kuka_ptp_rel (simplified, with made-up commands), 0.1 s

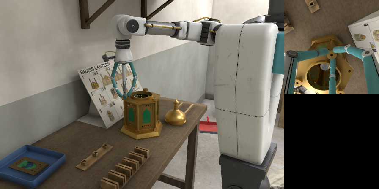R joints 91 47 -83 113 91 -96 112, 556 -187 176, -1 0 -100, 69 -73 0, 18, tips 0 -15 199, 15 2 198, -13 10 199. Torso joints 348. Base. Camera -82 499 511, 59 -74 -33, -79 -62 -1

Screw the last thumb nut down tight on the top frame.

PTP_REL {A1 0.17, A2 0.19, A3 -0.29, A4 0.10, A5 0.11, A6 0.39, A7 7.69}
GRIP(1.0)
SET_index({index_x -0.4, index_y 1.2, index_z 0.0})
SET_middle({middle_x -1.0, middle_y -1.2, middle_z -1.1})
